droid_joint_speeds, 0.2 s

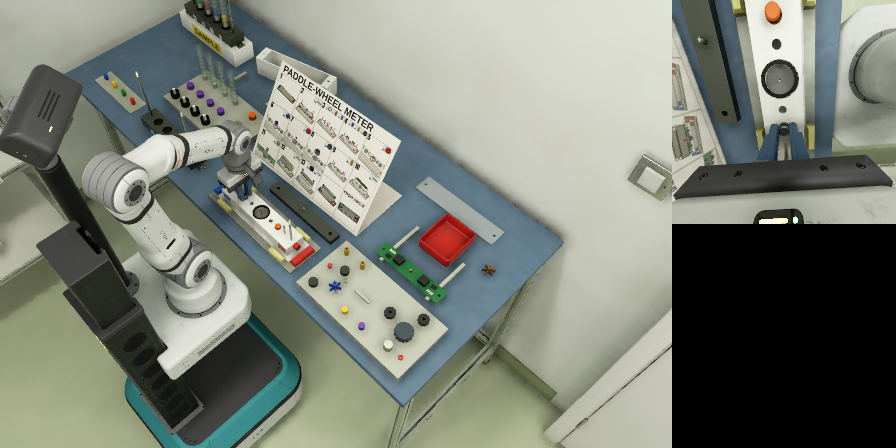R joints -15 -16 141 0 55 -76, 303 63 44, 0 0 -100, -100 0 0, 14. Torso joints 352. Base. Camera -207 -819 1356, 39 40 -83, 72 -69 0

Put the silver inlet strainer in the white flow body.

[0.00, 0.01, 0.02, 0.00, -0.03, 0.00, 0.90, 0.000, 0.000, 0.000, 0.00]
